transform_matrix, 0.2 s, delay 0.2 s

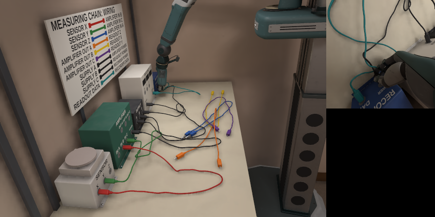R 650 -121 48, 38 -59 -71, -11 73 -67, 6, tips 15 38 124, 25 60 127, 5 60 127. Base. Camera 177 1160 567, 31 -84 -44, -95 -30 -9
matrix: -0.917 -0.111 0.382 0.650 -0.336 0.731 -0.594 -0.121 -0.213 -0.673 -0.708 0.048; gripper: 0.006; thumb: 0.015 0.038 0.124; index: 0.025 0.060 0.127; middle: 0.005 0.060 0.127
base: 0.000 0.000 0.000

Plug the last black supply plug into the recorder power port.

matrix: -0.915 -0.103 0.390 0.655 -0.336 0.730 -0.595 -0.122 -0.224 -0.676 -0.702 0.051; gripper: 0.000; thumb: 0.020 0.074 0.104; index: 0.020 0.036 0.117; middle: 0.005 0.038 0.115
